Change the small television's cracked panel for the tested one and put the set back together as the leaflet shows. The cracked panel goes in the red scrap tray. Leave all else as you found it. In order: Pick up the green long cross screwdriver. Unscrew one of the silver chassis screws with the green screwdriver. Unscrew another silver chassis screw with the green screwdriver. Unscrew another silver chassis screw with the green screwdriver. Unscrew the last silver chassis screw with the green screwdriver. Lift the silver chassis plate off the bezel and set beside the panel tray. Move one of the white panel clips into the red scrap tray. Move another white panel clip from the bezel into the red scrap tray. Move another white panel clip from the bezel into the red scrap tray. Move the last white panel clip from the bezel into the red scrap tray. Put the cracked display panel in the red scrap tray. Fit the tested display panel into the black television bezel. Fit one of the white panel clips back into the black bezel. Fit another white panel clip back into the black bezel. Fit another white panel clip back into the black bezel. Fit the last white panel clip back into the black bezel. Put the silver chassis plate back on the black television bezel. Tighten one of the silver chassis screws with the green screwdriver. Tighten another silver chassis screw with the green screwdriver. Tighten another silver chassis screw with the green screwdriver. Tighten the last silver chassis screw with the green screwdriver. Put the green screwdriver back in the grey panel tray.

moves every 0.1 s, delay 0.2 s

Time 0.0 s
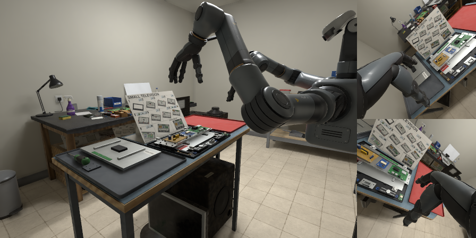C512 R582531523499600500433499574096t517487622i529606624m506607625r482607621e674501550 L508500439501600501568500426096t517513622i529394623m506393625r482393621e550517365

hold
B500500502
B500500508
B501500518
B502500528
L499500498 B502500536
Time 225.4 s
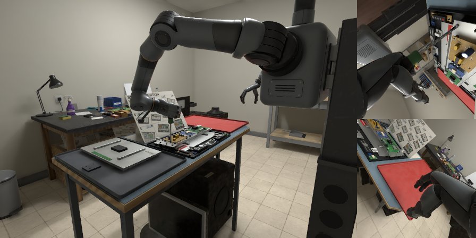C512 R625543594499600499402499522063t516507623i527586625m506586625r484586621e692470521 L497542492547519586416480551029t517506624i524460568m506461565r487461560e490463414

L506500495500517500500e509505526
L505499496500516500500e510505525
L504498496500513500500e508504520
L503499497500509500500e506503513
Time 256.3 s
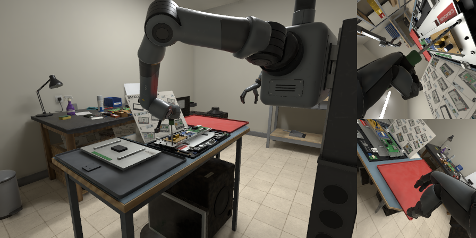C512 R625543594499600499402499522063t516507623i527586625m506586625r484586621e692469521 L481544495454515588411486456000t523465594i525457568m506459567r487461561e488463387

L495502496501489499500m500500492r500501493
hold
L498502498501495500500
Lm500502496r500497498
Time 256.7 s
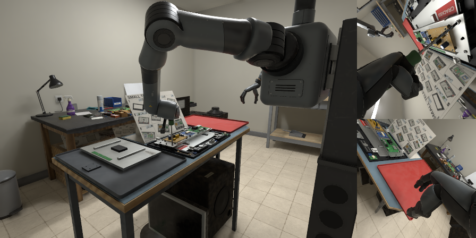C512 R625543594499600499402499522063t516507623i527586625m506586625r484586621e692470521 L478544493440515578420486441000t523465594i525457568m506458568r487465561e489467382

Lm500502494r500496498
L499502499501495500500m500503493r500496499
L498502498501492500500m500502493r500497498
L496502496501489500500r500498496
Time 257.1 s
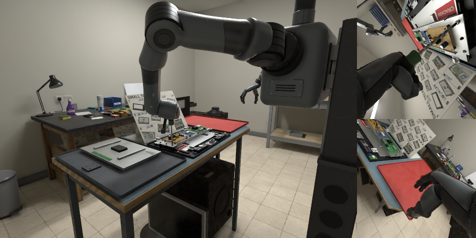C512 R625543594499600499402499522063t516507623i527586625m506586625r484586621e692470521 L478544492439515578421486440000t523465594i525457569m506458568r487464562e489467381

L495502494501484500500r500498494
L494502493501481500500
L493502491500479499500m500503495r500501496
L493502491501478499500m500505494r500502494
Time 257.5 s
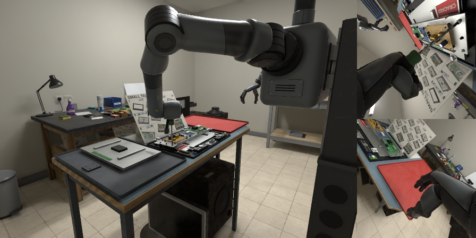C512 R625543594499600499402499522063t516507623i527586625m506586625r484586621e692470521 L477544492430514570429486431000t523465594i525457569m506457568r487462562e489470379

L493501492501477500500m500506495e498510508
L494501492501477500500m500507496
L495501492501476500500r500503494
L496501492501476500500m500505495r500504494
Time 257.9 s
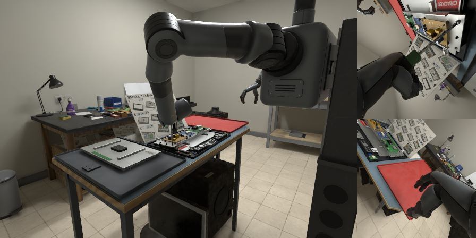C512 R625543594499600499402499522063t516507623i527586625m506586625r484586621e692470521 L474544487415515551447486416000t523465594i525456569m506455569r487460563e489474378

L496502492502476500500
L496502492502476500500
L497502492501477501500m500497497r500505496
L498502493502478501500r500506496e497515524
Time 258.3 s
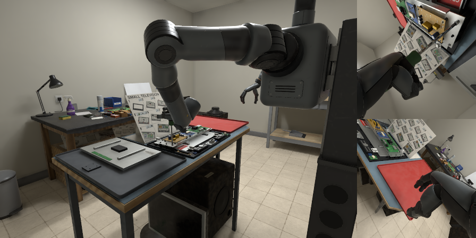C512 R625543594499600499402499522063t516507623i527586625m506586625r484586621e692470521 L471544483405515526472485405000t524465594i525456569m506462567r487459562e488477381

L499502492502477501500m500497497
L500503491502477501500m500498496r500506496
L500503491502476501500m500499494
L500502491502476501500m500500492
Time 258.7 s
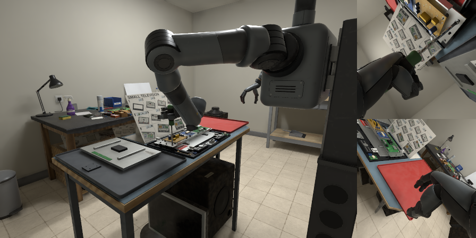C512 R625543594499600499402499522063t516507623i527586625m506586625r484586621e692470521 L471544478401515501497485401000t524465594i525456568m506459567r487457561e487482388

L501502491502476501500
L502502492502475502500
L502502493502475502500m500503495r500506496e504520528
L501502493502475502500m500504494e505518527
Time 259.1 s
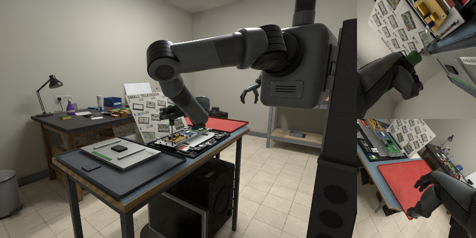C512 R625543594499600499402499522063t516507623i527586625m506586625r484586621e692470521 L472544473404516476522485404000t524465594i525456569m506458568r486455560e487487394

L501502494502476502500r500506496
L504502497502478502500m500503494r500506496e508526520
L508502506504483501500e517556507
L502502502504483502500m500502493e531583491
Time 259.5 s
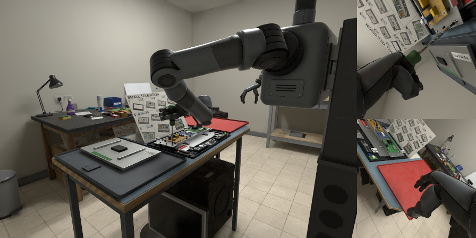C512 R625543594499600499402499522063t516507623i527586625m506586625r484586621e692470521 L473544469413515453545483412000t524465594i525457569m506459568r486453558e488492401

L496502494504482503500e530567491
L495502494m500500494e518532503
Lm500499493
hold
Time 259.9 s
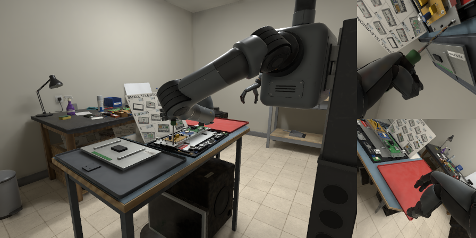C512 R625542594499600499402499522063t516507623i527586625m506586625r484586621e692470521 L475544467419516444553482417000t524465594i525457569m506461567r486453558e496515395

Lm500500491
L496501500502491503500
L497500500502494502500
L497500500502495502500
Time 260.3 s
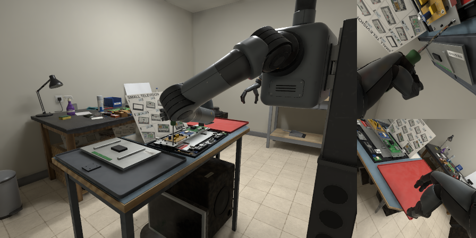C512 R625543594499600499403499522063t516507623i527586625m506586625r484586621e692470521 L476544467419516443554483418000t524465594i525457569m506461568r486453558e497516394

L498499500501496502500
L499499499500498501500
L500498499500499501500
L500498499501499501500
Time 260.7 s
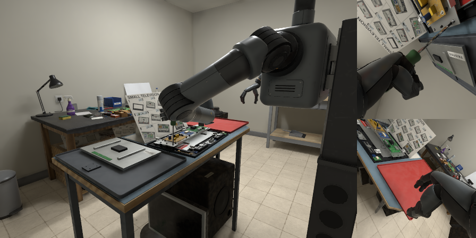C512 R625543594499600499402499522063t516507623i527586625m506586625r484586621e692470521 L475544468417516446551482416000t524465594i525457568m506461567r486453558e497515393

hold
hold
hold
L499499501499499500500
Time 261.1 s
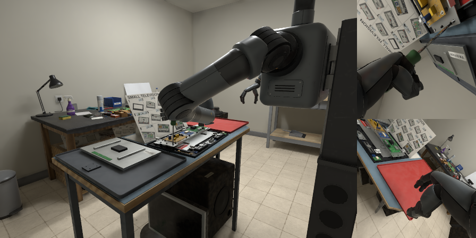C512 R625543595499600499402499522063t516507623i527586625m506586625r484586621e692470521 L475544468416516448550483415000t524465594i525458568m506462567r486454559e496515392

L498497502498499499500
L498497502497499499500
L499497502498500499500
L500496503498500499500
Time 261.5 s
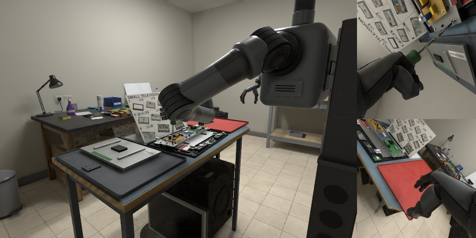C512 R625543594499600499402499522063t516507623i527586625m506586625r484586621e692470521 L475543468417516446551481416000t524465594i525458569m506462567r486454559e496515393

L500496502498500499500
L499497502
L499496502499500499500
L499495501499500499500
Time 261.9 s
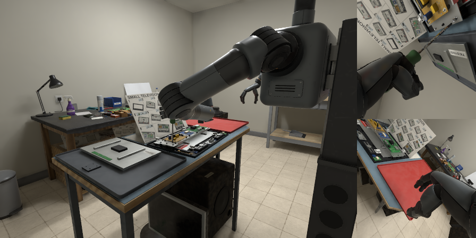C512 R625543594499600499402499522063t516507623i527586625m506586625r484586621e692470521 L475542469418515445551478417000t524465594i525458569m506462567r486454559e496514395

L499494500
L500493500
L500492500
L500492500
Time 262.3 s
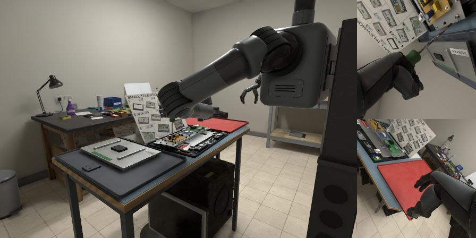C512 R625543594499600499402499522063t516507623i527586625m506586625r484586621e692470521 L474540469418515445551476417000t524465594i525458569m506462567r486454559e496514395

L500493500
L500495500
hold
hold
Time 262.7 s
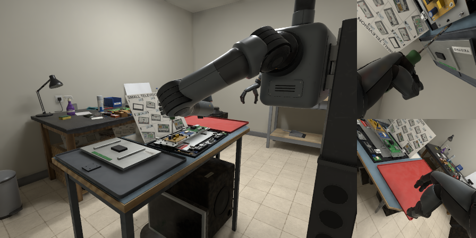C512 R625543594499600499402499522063t516507623i527586625m506586625r484586621e692470521 L474536470418515445551476417000t524465594i525458569m506462567r486454559e495513395

hold
L498500503500505500500
L495500507500509500500
L491501510500514499500
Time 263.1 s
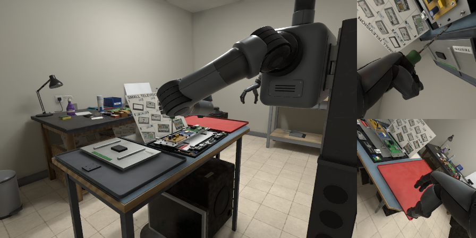C512 R625543594499600499402499522063t516507623i527586625m506586625r484586621e692470521 L474536470417515446550476417000t524465594i525458569m506462567r486454559e495513395

L489501512500517499500
L489501512500518500500e493482481
L489501513500519500500
L489501514500519499500m500496499r500505498
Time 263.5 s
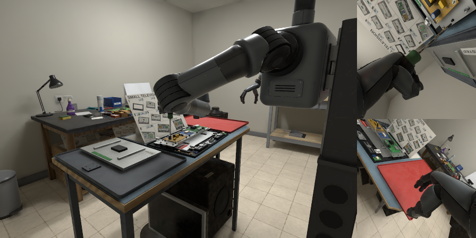C512 R625543594499600499402499522063t516507623i527586625m506586625r484586621e692470521 L470536475408515465531476408000t523465594i525458569m506463567r486455558e493509390

L490500514500519499500m500495500r500505497
L491500514500520499500m500494501r500506496
L491500514500520499500m500495500r500506496
L492500514500519499500m500497497
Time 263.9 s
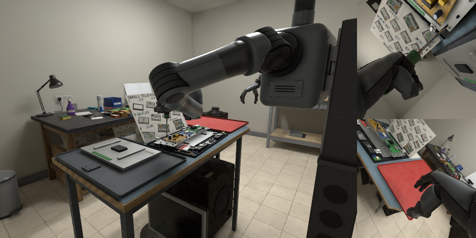C512 R625543594499600499402499522063t516507623i527586625m506586625r484586621e692470521 L465536483401515492504475403000t523465594i525458569m506460567r487458558e491501382

L493501515500519499500m500499495r500506497
L494501515501520500500
L494500514501520500500m500504495r500503503
L496500514500519499500m500505495r500502504e500491493
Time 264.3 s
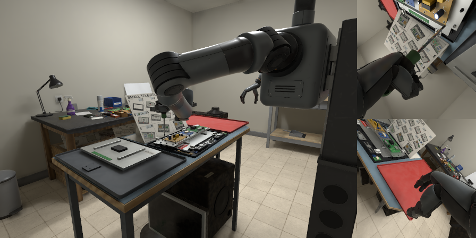C512 R625543594499600499402499522063t516507623i527586625m506586625r484586621e692470521 L462537490403515520477475406000t524465594i525459569m506457567r487460558e491496376

L496500513500519499500r500502504
L497499513500518500500m500503494r500503504
L497500512500517500500m500501492r500503502
L498500509500513499500m500500492r500503498
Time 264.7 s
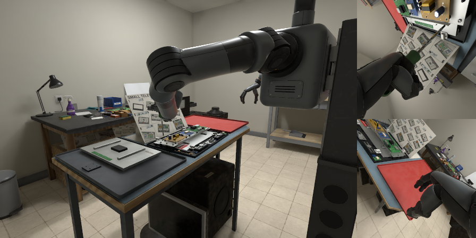C512 R625543594499600499402499522063t516507623i527586625m506586625r484586621e692470521 L460537498413515546452476416000t523465594i525459569m506461567r487462562e492493373

L498501504499509499500
L499500501m500498496r500498496
Lr500498496
L500500500m500498495r500497496
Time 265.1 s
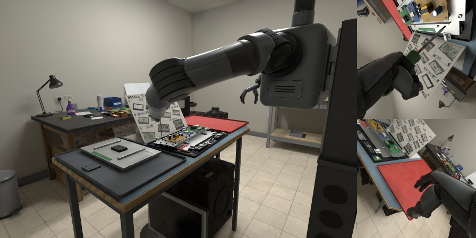C512 R625543594499600499402499522063t516507623i527586625m506586625r484586621e692470521 L460537502422516560438475426000t523465594i525459569m506461567r487465562e494499372

Lm500499494r500498496
R499500500 L499500499m500499493r500498495
R496500500 L498499497m500500492r500498495 B500500497
R494500500501499500500 L498500495500499500500 B500500492
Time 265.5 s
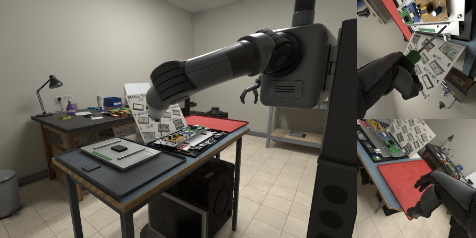C512 R625543594499600499402499522063t516507623i527586625m506586625r484586621e692470521 L460537502422516560438475426000t523465594i525458569m506460567r487462560e494501371

R495499500 L498500495 B500500487
R496500500500499500500 L498500496500499500500m500499497r500501500 B500500485
R496500500 L498499496m500499495r500502500 B500500488
R493500501500499500500 L497499494500499500500m500498494 B500500494
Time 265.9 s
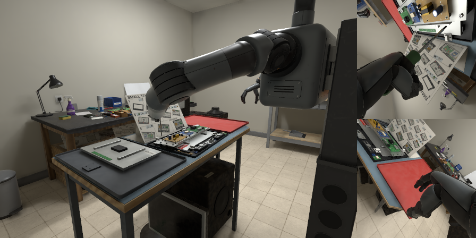C512 R627543594499600500403499524063t516507623i527586625m506586625r484586621e693469520 L461537503423516562437476427000t523465594i525458569m506460567r487462559e494501372

R490500500500498500500 L495500491500498500500m500499493r500502499
R488499500500498500500 L494500490500498500500m500499492
R490499500 L495500491r500503498
hold
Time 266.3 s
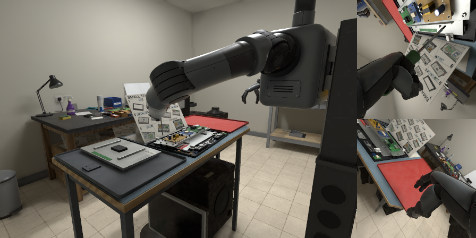C512 R627543594499600499403499523063t516507623i527586625m506586625r484586621e693467520 L461537503422515561437475426000t523465594i525458569m506460567r487462560e493501373

hold
hold
hold
R500500500
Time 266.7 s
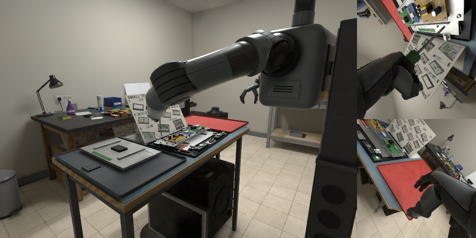C512 R625543594499600499403499522063t516507623i527586625m506586625r484586621e691465522 L460537501422515561437475426000t523465594i525458569m506460567r487463560e494501371

hold
hold
L501500501500503500500
L503501503499507501500
